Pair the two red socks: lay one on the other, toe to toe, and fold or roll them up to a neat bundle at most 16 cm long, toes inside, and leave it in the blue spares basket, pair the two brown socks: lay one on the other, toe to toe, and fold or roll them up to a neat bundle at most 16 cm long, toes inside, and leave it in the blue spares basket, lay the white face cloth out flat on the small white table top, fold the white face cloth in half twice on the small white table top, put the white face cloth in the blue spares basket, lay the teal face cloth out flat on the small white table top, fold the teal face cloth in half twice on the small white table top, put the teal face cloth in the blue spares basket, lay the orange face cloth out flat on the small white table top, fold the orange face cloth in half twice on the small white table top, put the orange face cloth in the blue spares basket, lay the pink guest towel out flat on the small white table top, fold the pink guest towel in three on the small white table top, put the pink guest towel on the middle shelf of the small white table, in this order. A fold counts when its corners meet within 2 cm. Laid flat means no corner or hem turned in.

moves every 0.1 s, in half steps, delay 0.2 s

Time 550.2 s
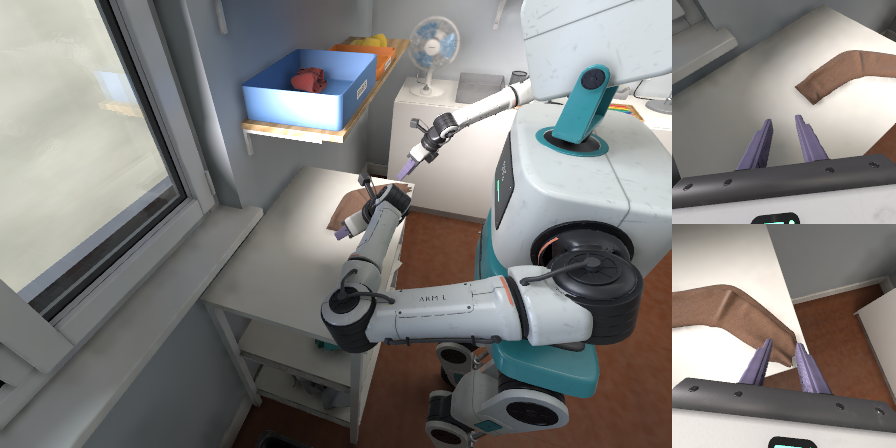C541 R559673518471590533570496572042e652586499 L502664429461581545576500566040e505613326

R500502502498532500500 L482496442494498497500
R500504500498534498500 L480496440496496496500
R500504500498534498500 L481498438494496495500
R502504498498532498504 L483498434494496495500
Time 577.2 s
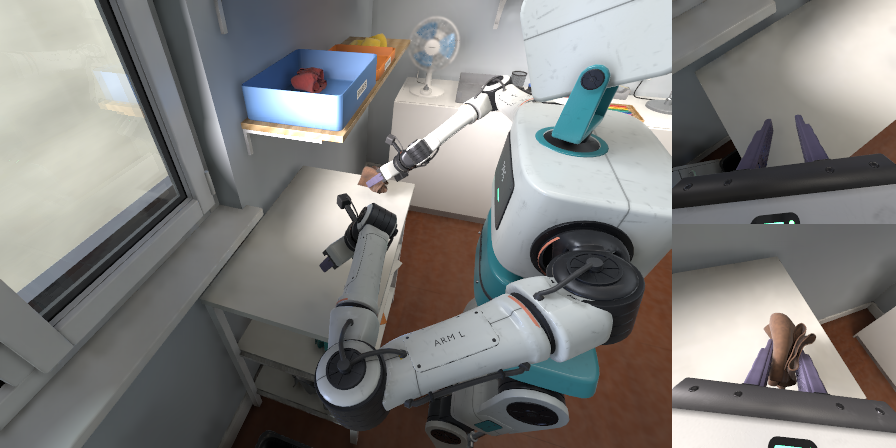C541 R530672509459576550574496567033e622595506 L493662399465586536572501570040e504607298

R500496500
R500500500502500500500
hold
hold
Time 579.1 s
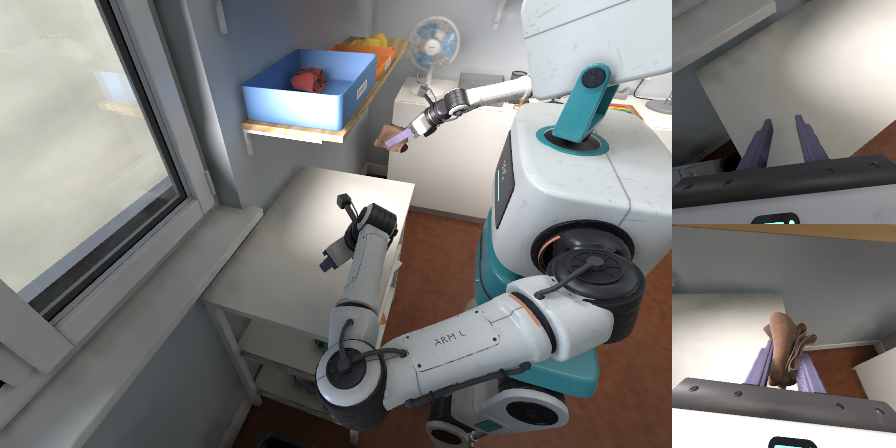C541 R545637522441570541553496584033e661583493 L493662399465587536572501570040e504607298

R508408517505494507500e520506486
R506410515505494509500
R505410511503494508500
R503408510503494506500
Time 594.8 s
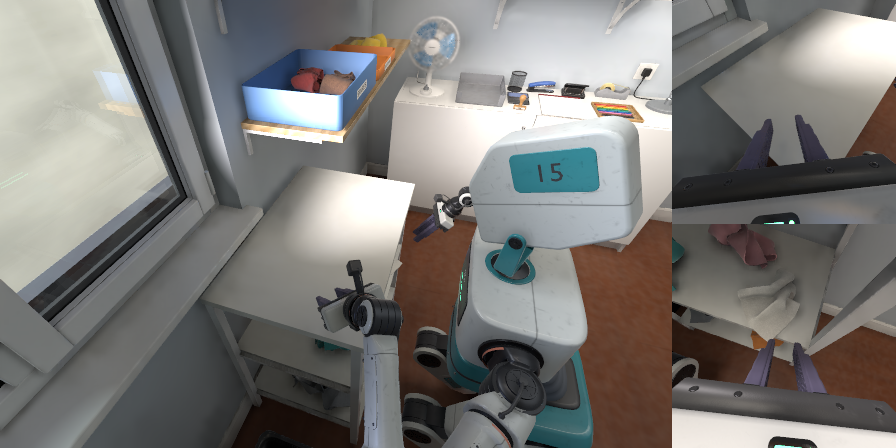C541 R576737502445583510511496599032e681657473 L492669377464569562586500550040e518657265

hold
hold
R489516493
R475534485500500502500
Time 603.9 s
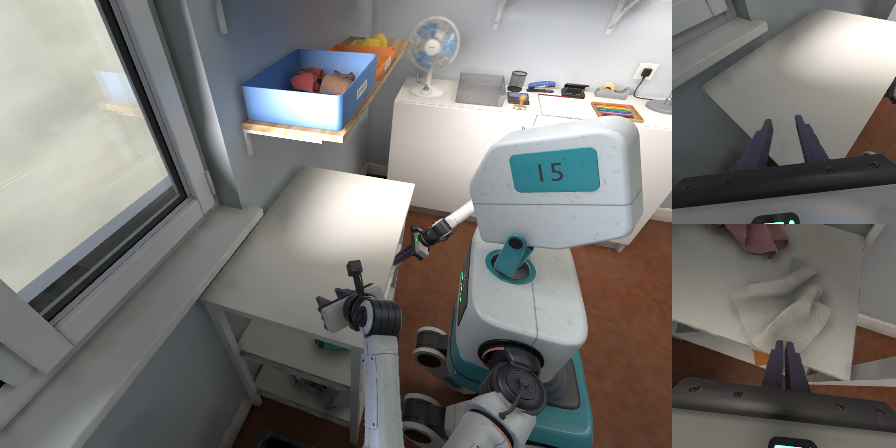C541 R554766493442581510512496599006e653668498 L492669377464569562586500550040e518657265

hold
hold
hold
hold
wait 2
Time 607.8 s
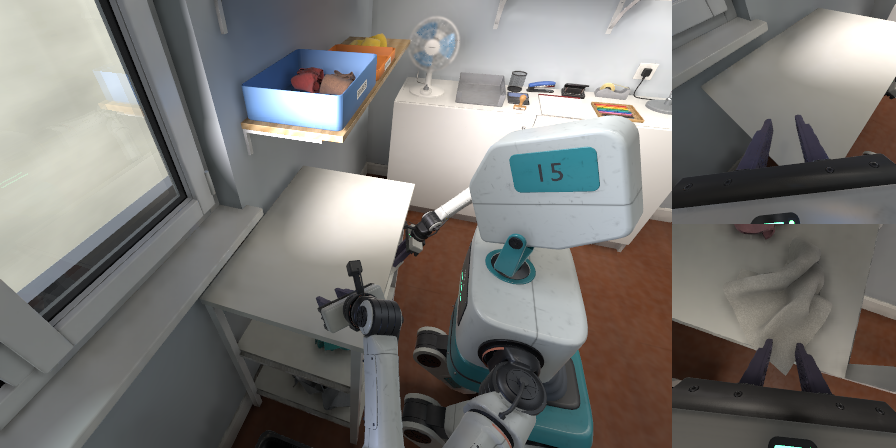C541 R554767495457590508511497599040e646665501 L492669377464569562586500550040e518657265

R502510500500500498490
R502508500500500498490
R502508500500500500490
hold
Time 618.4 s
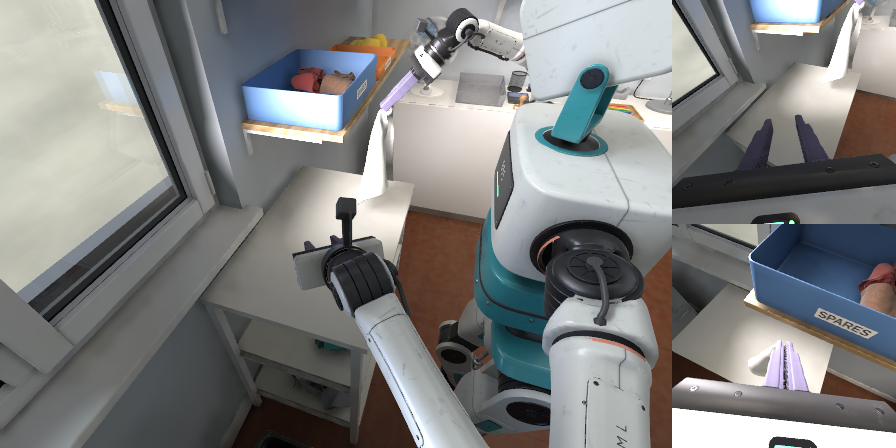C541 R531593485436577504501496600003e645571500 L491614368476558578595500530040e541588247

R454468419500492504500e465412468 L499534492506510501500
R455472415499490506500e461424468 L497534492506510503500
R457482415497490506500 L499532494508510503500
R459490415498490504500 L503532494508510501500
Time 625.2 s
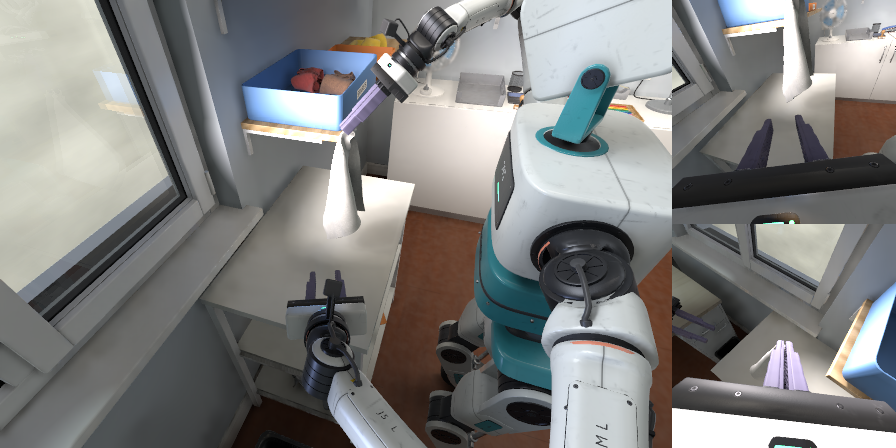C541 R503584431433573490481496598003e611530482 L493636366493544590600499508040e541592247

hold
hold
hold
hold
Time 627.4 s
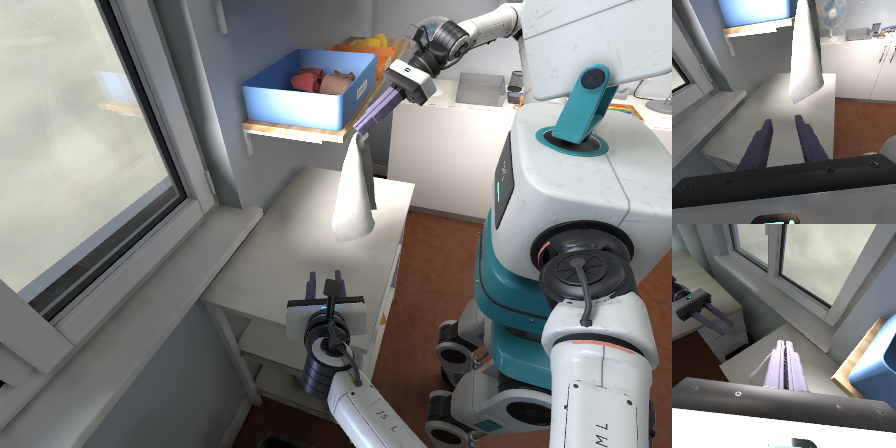C541 R512584430427561470460496591003e623548496 L493636366493544590600499508040e541592247

R536500500490476515500
R538500502488476515500
R538502502489476513500
R532502503491480511500
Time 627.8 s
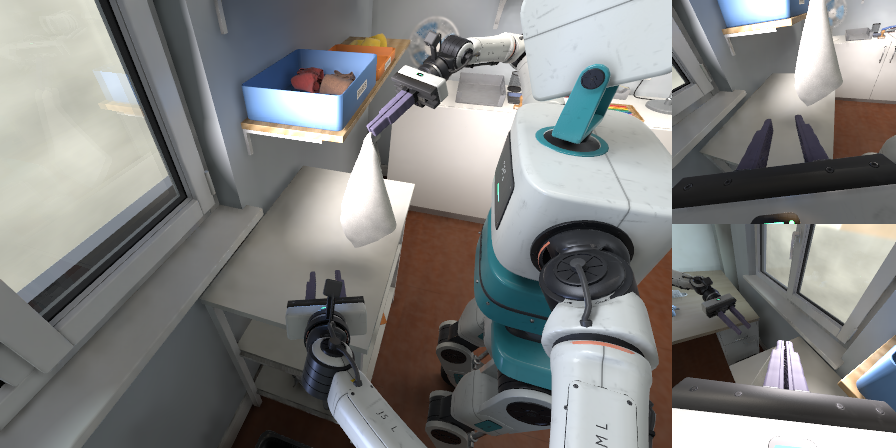C541 R520584431426549453445496583003e632568503 L493636366493544590600499508040e541592247

R522500502493486509500
R512500501
hold
hold
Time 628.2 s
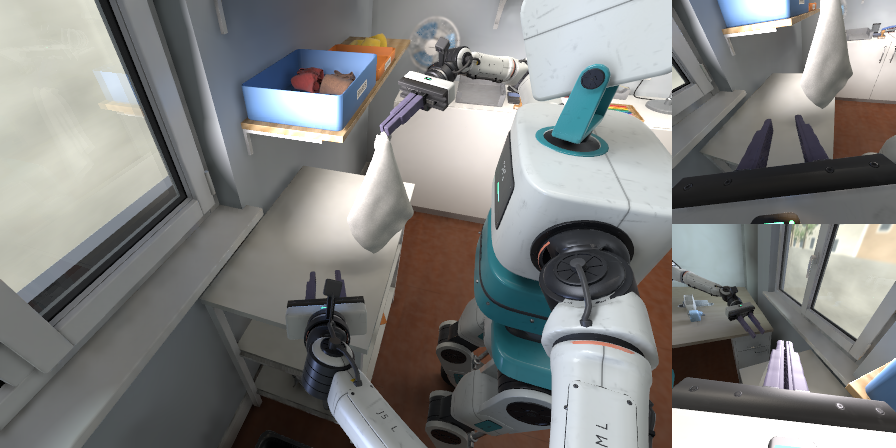C541 R527584432430538439433496574003e639585504 L493636366493544590600499508040e541592247

hold
hold
hold
hold
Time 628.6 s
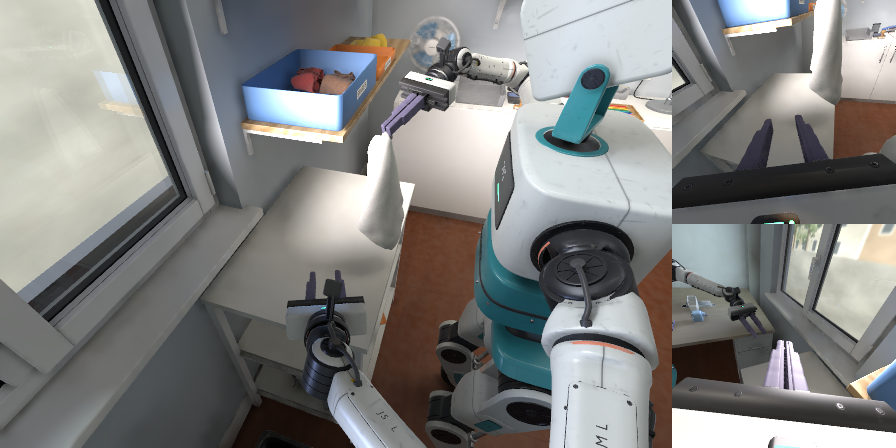C541 R528584432430538439433496574003e639585504 L493636366493544590600499508040e541592247

hold
hold
hold
hold
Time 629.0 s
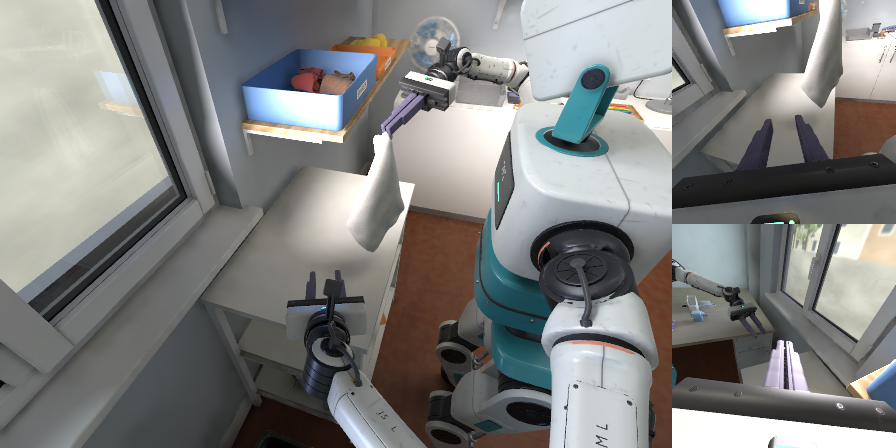C541 R527584432430538439433496574003e639585504 L493636366493544590600499508040e541592247

hold
hold
hold
hold
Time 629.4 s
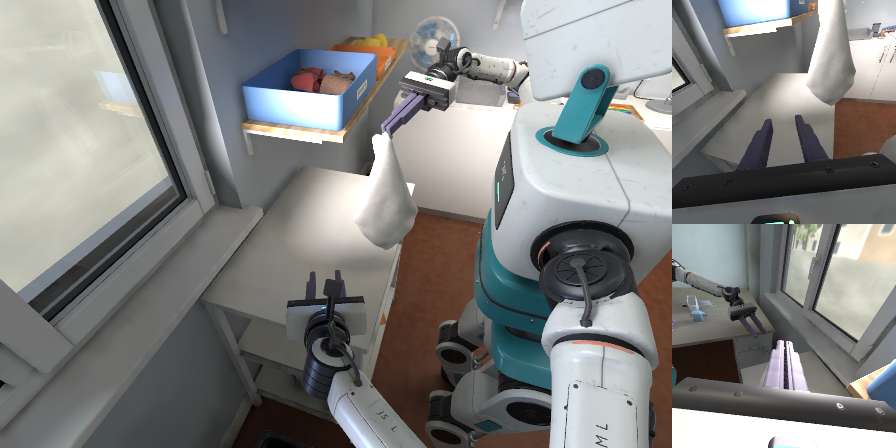C541 R527584432430538439433496574003e639585504 L493636366493544590600499508040e541592247

hold
hold
hold
hold
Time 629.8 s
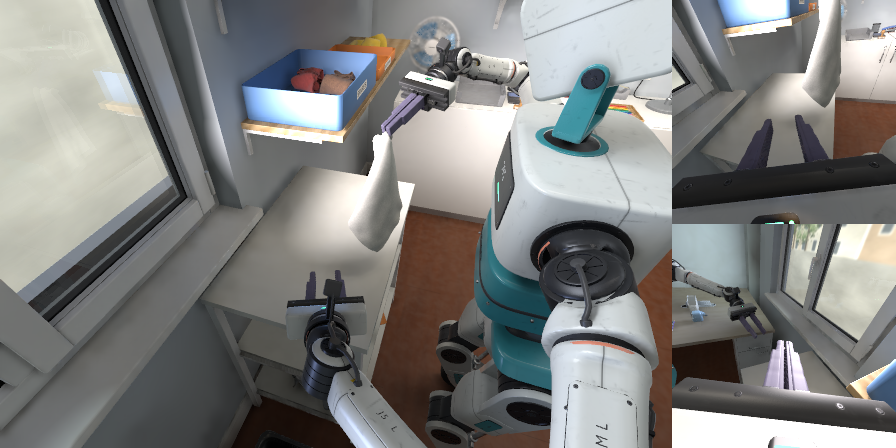C541 R527584432430538439433496574003e639585504 L493636366493544590600499508040e541592247

hold
hold
hold
hold
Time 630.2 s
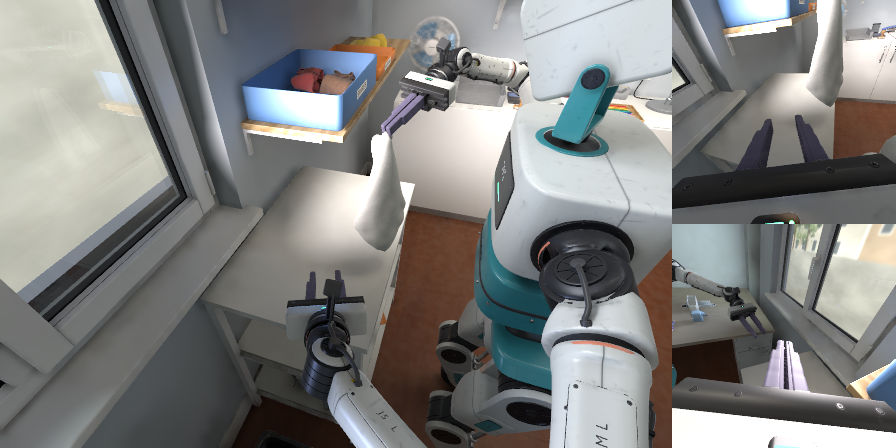C541 R527584432430538439433496574003e639585504 L493636366493544590600499508040e541592247

hold
hold
hold
hold
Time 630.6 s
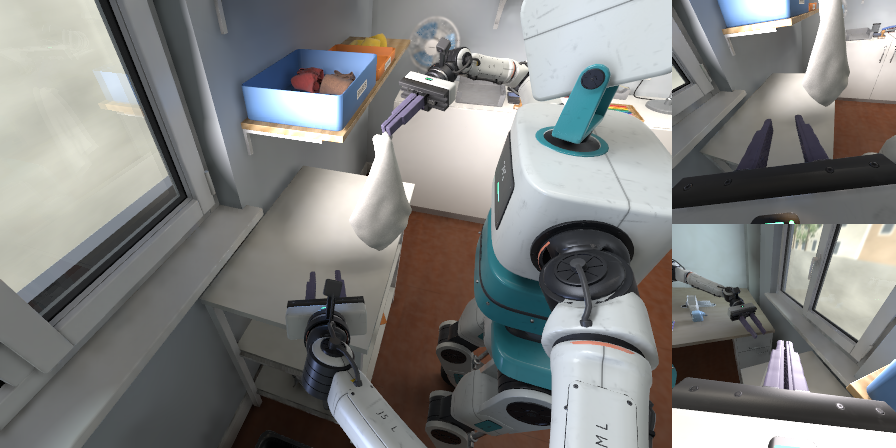C541 R527584432430538439433496574003e639585504 L493636366493544590600499508040e541592247

hold
hold
hold
hold
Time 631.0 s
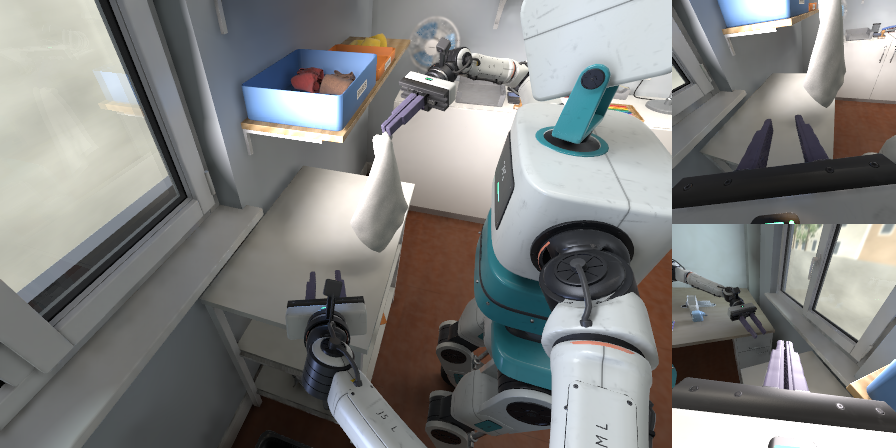C541 R527584432430538439433496574003e639585504 L493636366493544590600499508040e541592247

hold
hold
hold
hold
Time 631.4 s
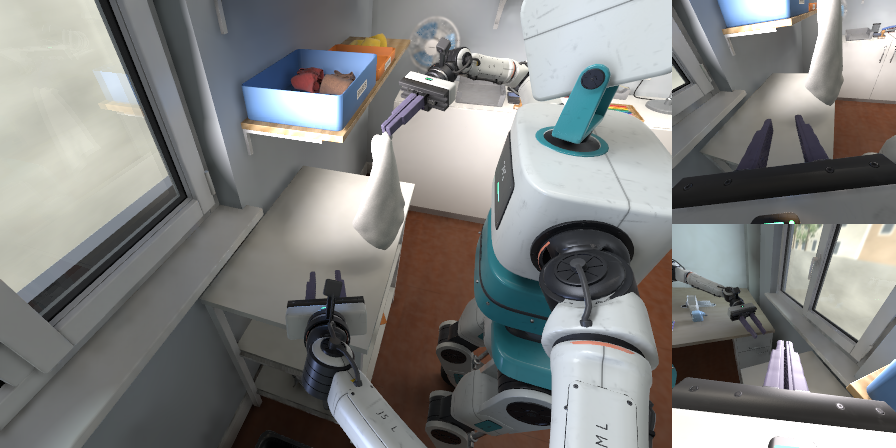C541 R527584432430538439433496574003e639585504 L493636366493544590600499508040e541592247

hold
hold
hold
hold
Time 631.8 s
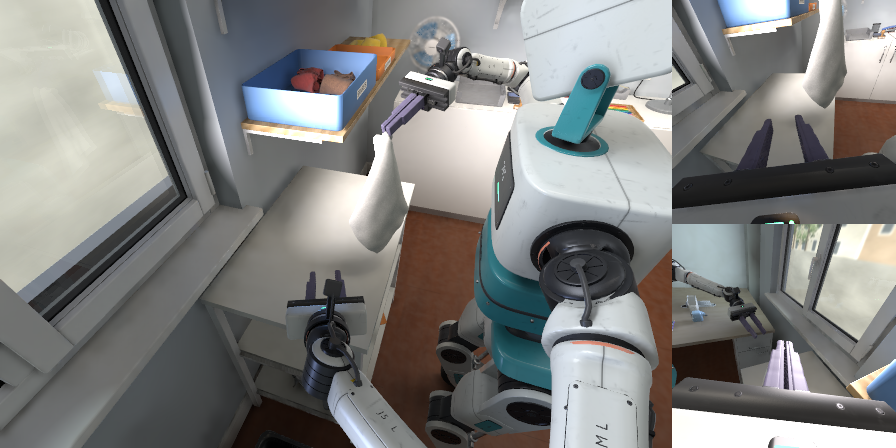C541 R527584432430538439433496574003e639585504 L493636366493544590600499508040e541592247

hold
hold
hold
hold
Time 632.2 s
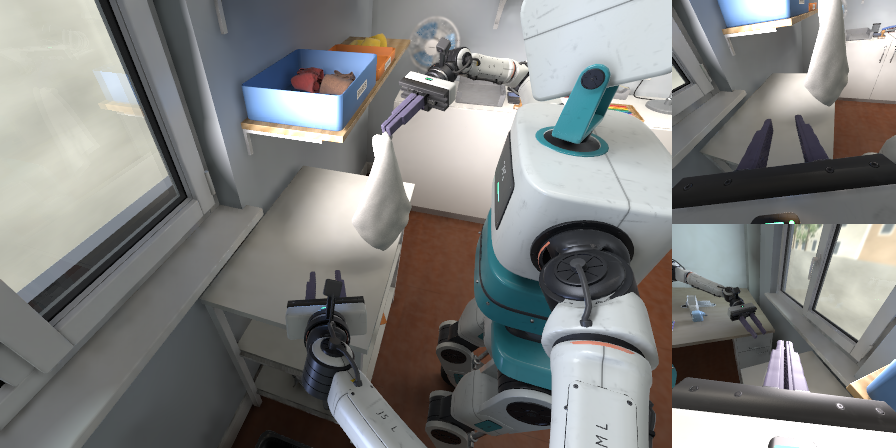C541 R527584432430538439433496574003e639585504 L493636366493544590600499508040e541592247

hold
hold
hold
hold
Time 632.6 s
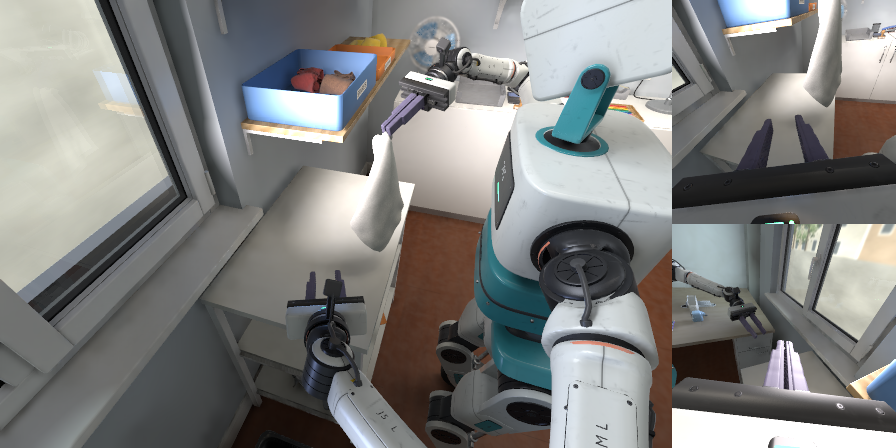C541 R527584432430538439433496574003e639585504 L493636366493544590600499508040e541592247

hold
hold
hold
hold
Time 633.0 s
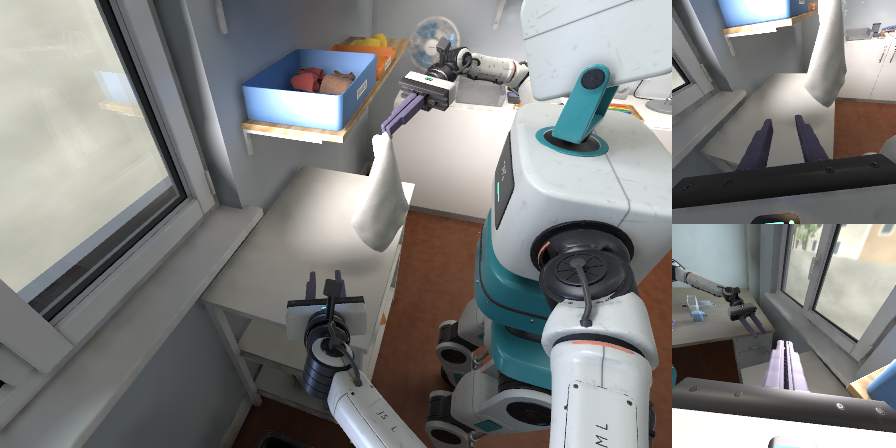C541 R527584432430538439433496574003e639585504 L493636366493544590600499508040e541592247

hold
hold
hold
hold
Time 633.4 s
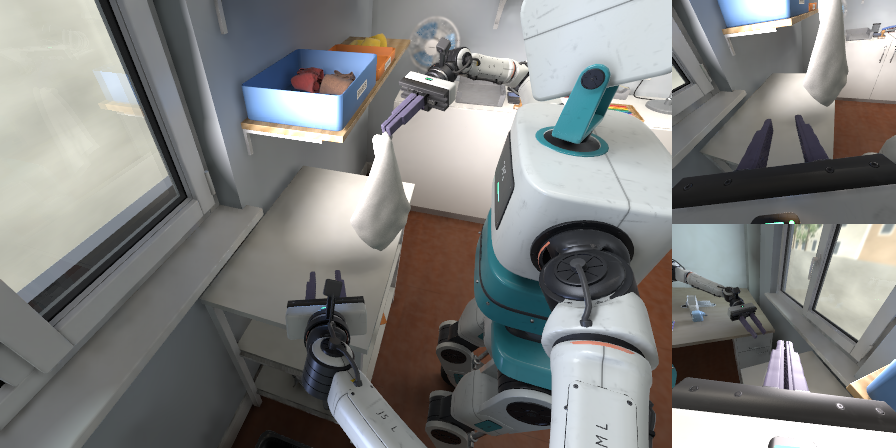C541 R527584432430538439433496574003e639585504 L493636366493544590600499508040e541592247

hold
hold
hold
hold
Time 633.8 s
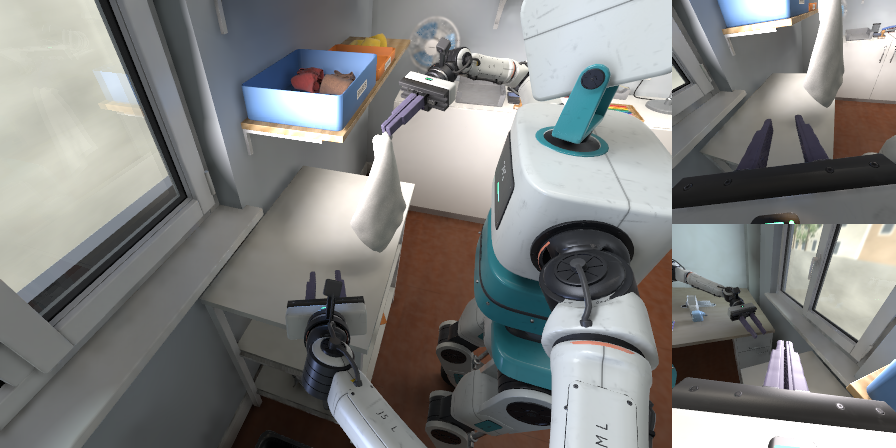C541 R527584432430538439433496574003e639585504 L493636366493544590600499508040e541592247

hold
hold
hold
hold
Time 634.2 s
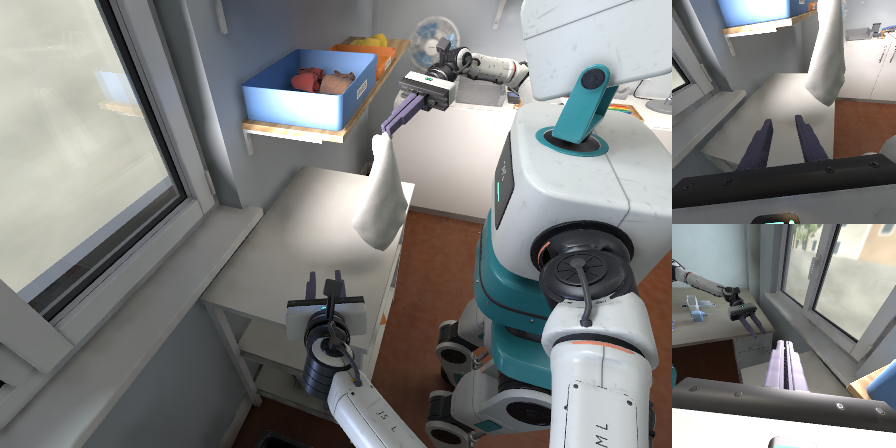C541 R527584432430538439433496574003e639585504 L493636366493544590600499508040e541592247

hold
hold
hold
hold
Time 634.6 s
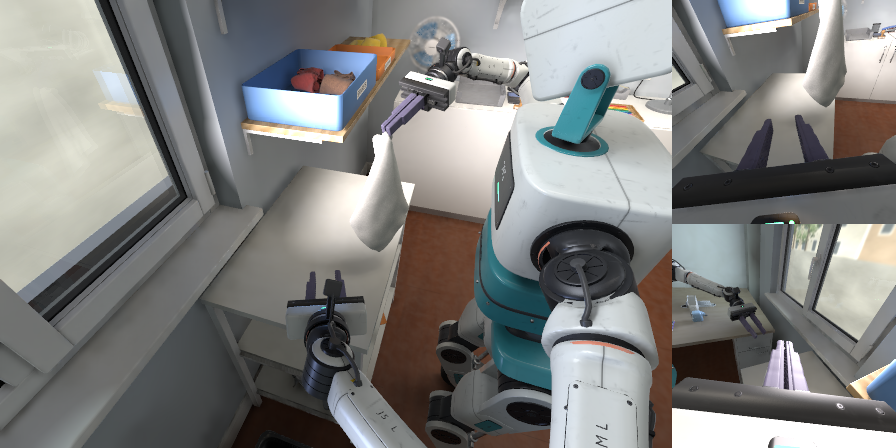C541 R527584432430538439433496574003e639585504 L493636366493544590600499508040e541592247

hold
hold
hold
hold
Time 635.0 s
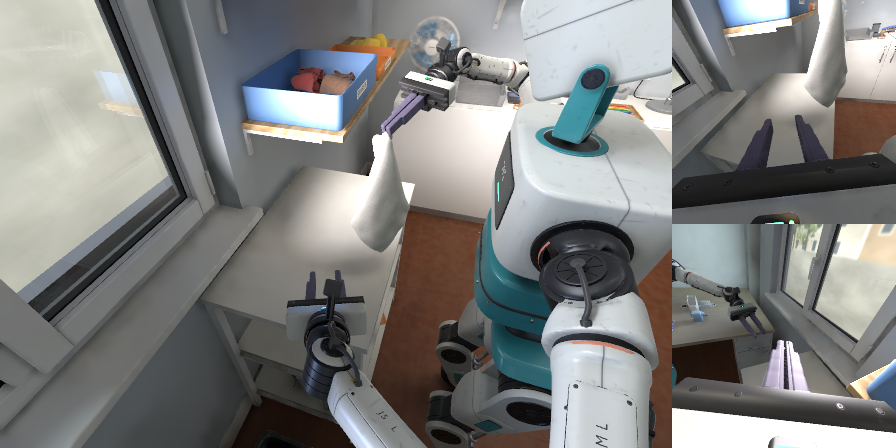C541 R527584432430538439433496574003e639585504 L493636366493544590600499508040e541592247

hold
hold
hold
hold
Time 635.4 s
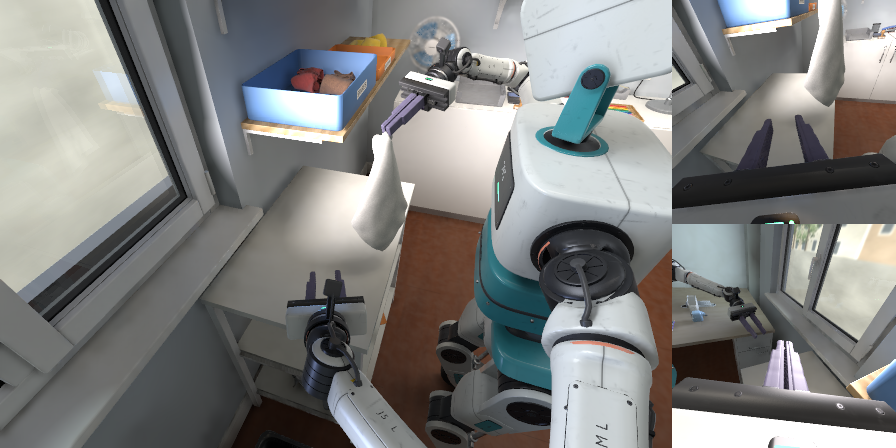C541 R527584432430538439433496574003e639585504 L493636366493544590600499508040e541592247

hold
hold
hold
hold
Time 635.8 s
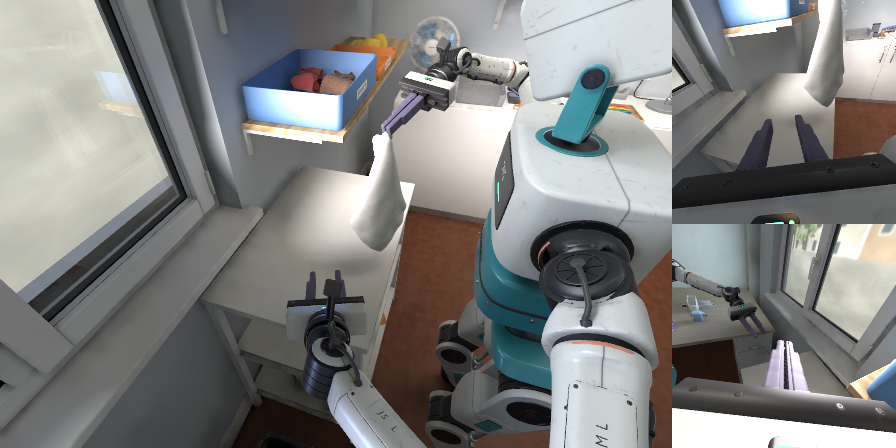C541 R527584432430538439433496574003e639585504 L493636366493544590600499508040e541592247

hold
hold
hold
hold
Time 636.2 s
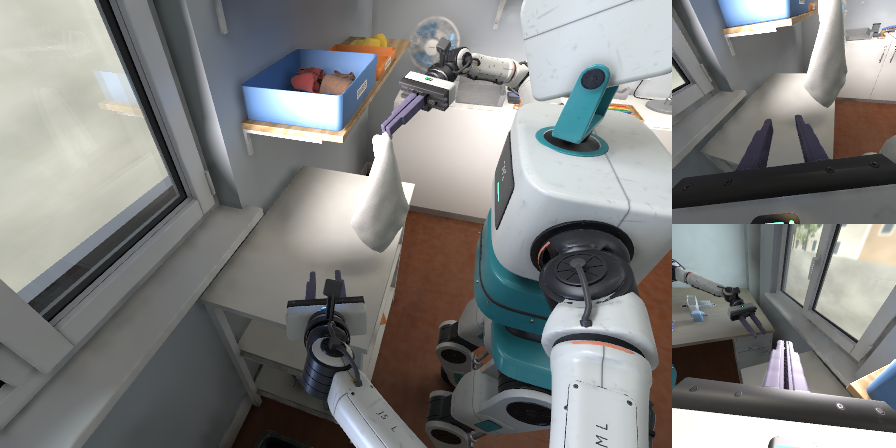C541 R527584432430538439433496574003e639585504 L493636366493544590600499508040e541592247

hold
hold
hold
hold
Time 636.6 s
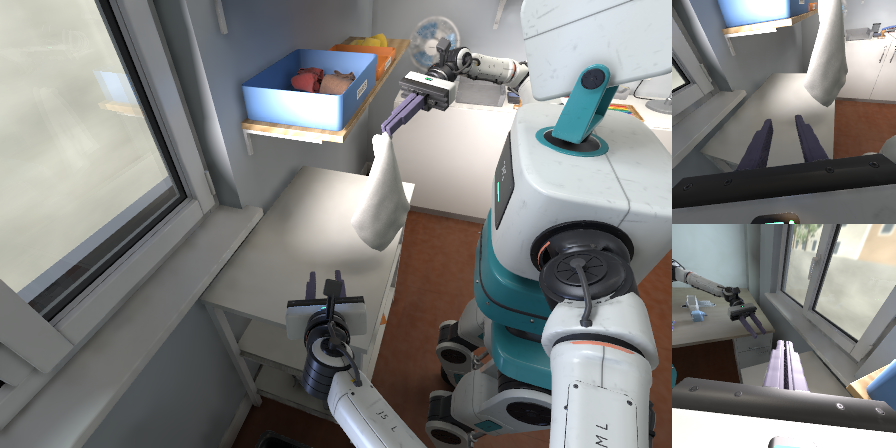C541 R527584432430538439433496574003e639585504 L493636366493544590600499508040e541592247

hold
hold
R506512505496496504500
R509524511493494507500
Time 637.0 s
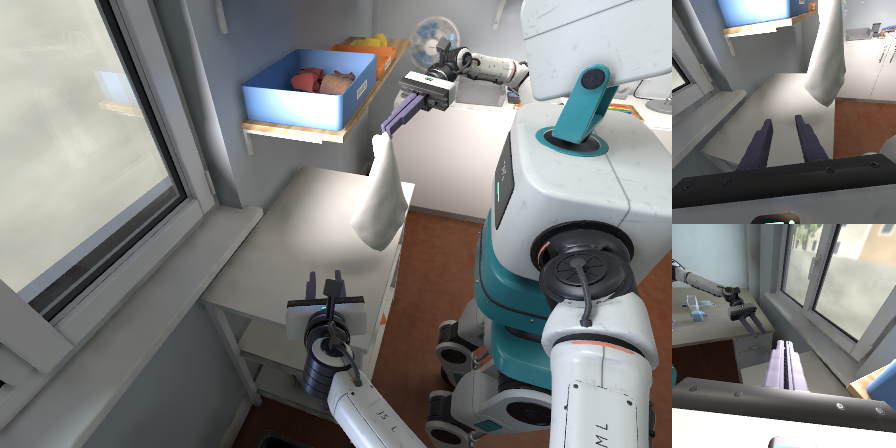C541 R527584432430538439433496574003e639585504 L493636366493544590600499508040e541592247

R514536516491494509500
R518542518493494507500
R514536516493494505500
R509526513496496504500
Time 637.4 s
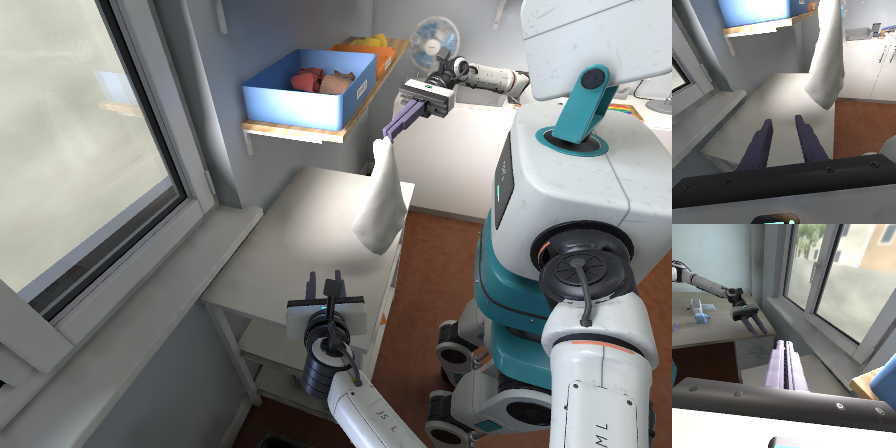C541 R530591434431531435431497572003e644598501 L493636366493544590600499508040e541592247

R505514507498498502500
hold
R500500500
hold
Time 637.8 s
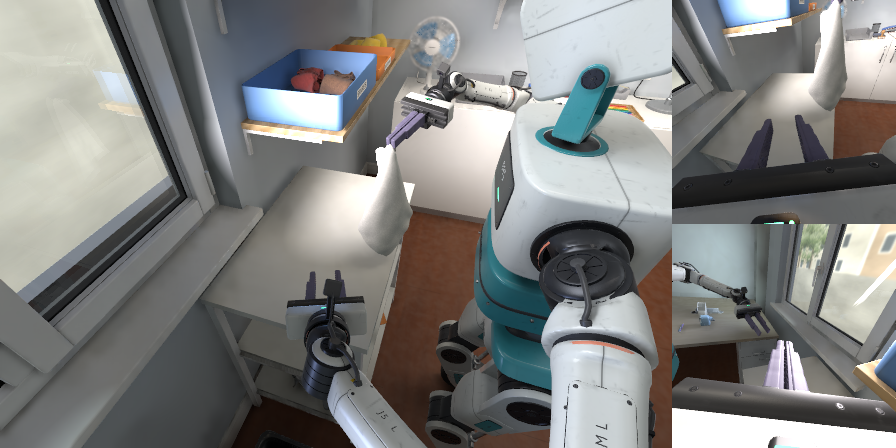C541 R532595437431527432429497570003e647603499 L493636366493544590600499508040e541592247

hold
hold
hold
R500500500
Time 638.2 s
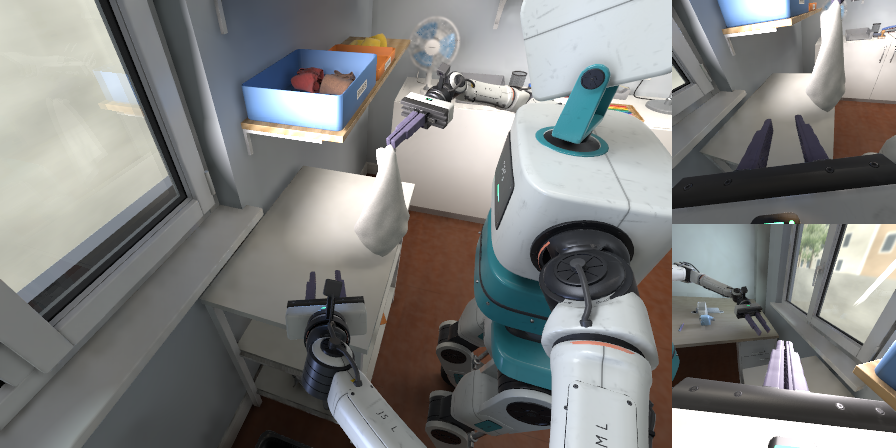C541 R532595437432527432429497570003e646603499 L493636366493544590600499508040e541592247

hold
hold
hold
hold
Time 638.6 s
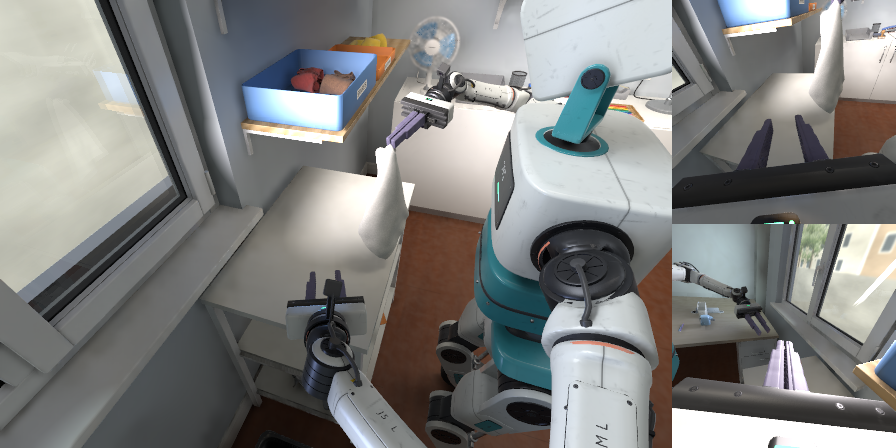C541 R532595437432527432429497571003e646603499 L493636366493544590600499508040e541592247

hold
hold
hold
hold
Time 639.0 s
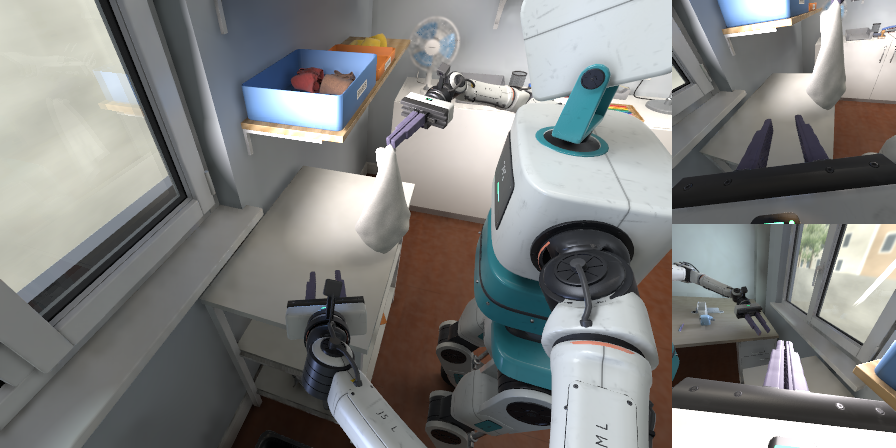C541 R532595437431527432429497571003e646603499 L493636366493544590600499508040e541592247

hold
hold
hold
hold
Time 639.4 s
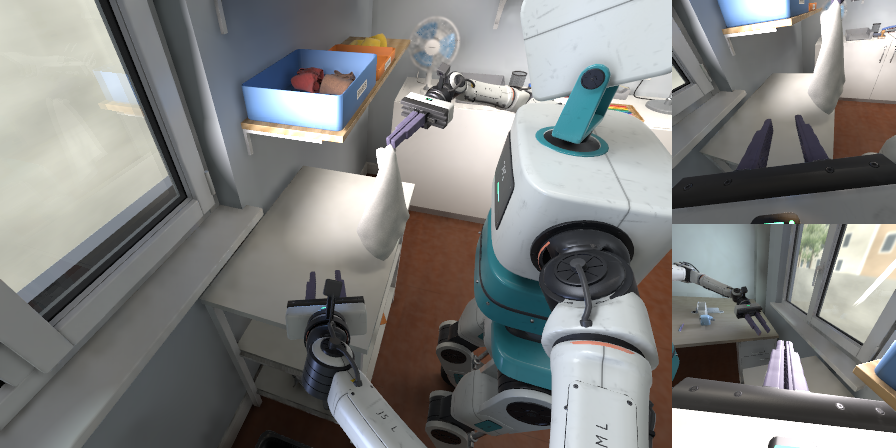C541 R532595437431527432429497571003e646603499 L493636366493544590600499508040e541592247

hold
hold
hold
hold
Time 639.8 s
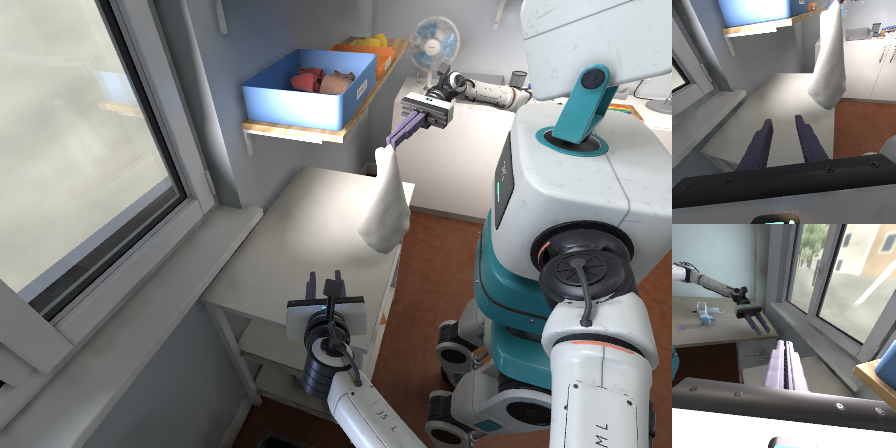C541 R532595437431527432429497571003e646603499 L493636366493544590600499508040e541592247

hold
hold
hold
Re496518498
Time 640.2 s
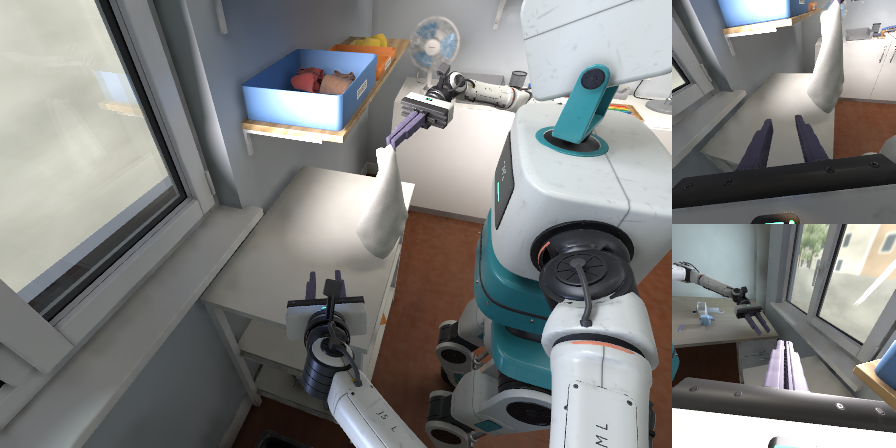C541 R532595437431527432429497571003e646603499 L493636366493544590600499508040e541592247

Re490534495
Re488540495
Re487544493
Re483542492
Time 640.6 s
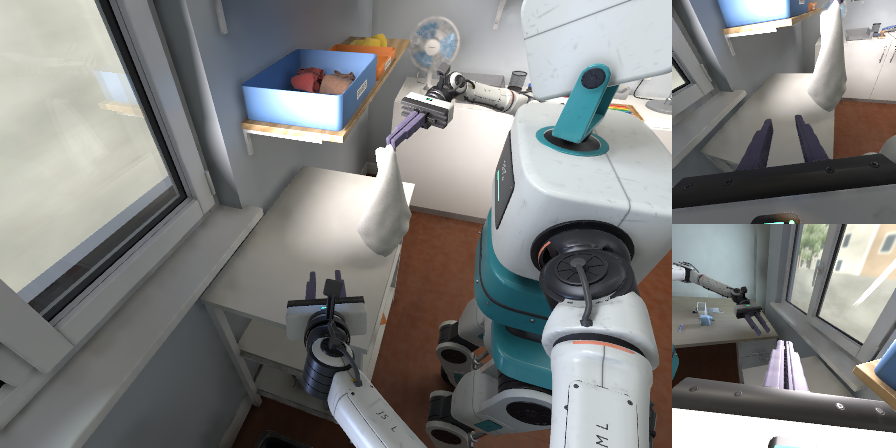C541 R532595437431527433429497571003e645606499 L493636366493544590600499508040e541592247

Re481546490
hold
hold
Re496506498
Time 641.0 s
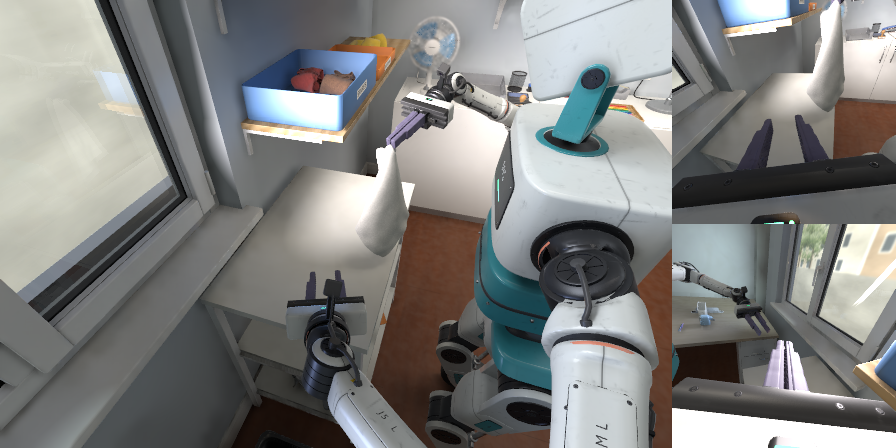C541 R532595437431527433429497571003e642616497 L493636366493544590600499508040e541592247

hold
hold
hold
hold
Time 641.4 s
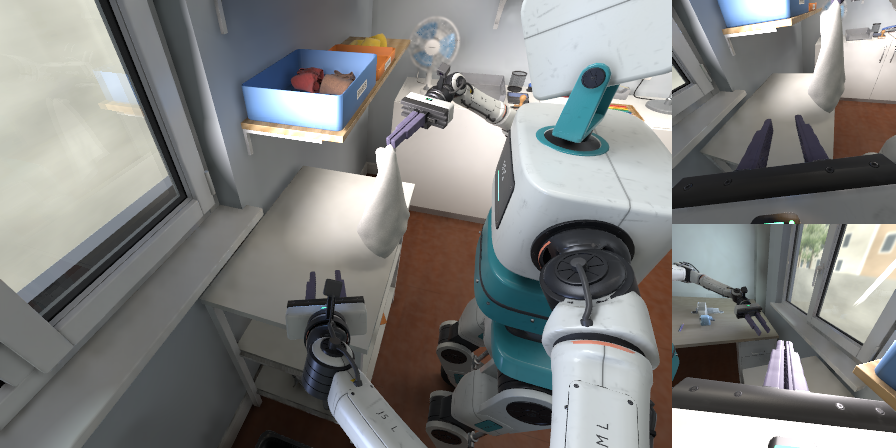C541 R532595437431527432429497571003e641618496 L493636366493544590600499508040e541592247

hold
R476500495504506498500
R457500491507512495500
R455500489507512493500
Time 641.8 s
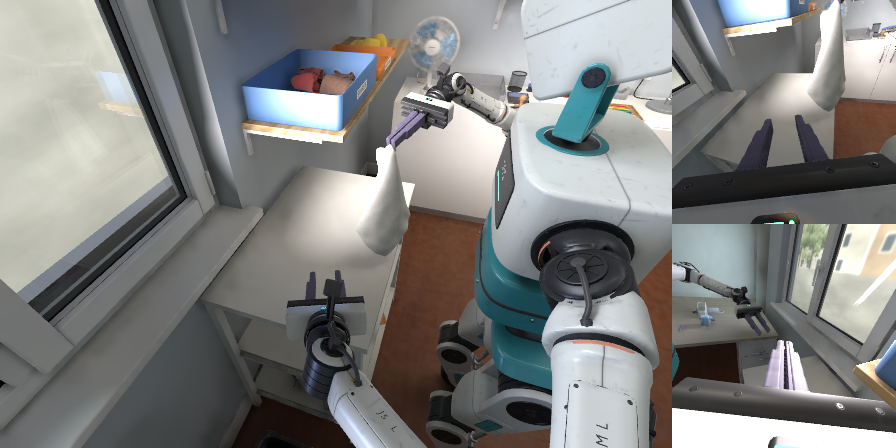C541 R531595437431528433430497571003e640614498 L493636366493544590600499508040e541592247

R464498496505512494500e497366526
R466498496504512496500e500334514
R463500488505512494500e480342502
R459500486505512494500
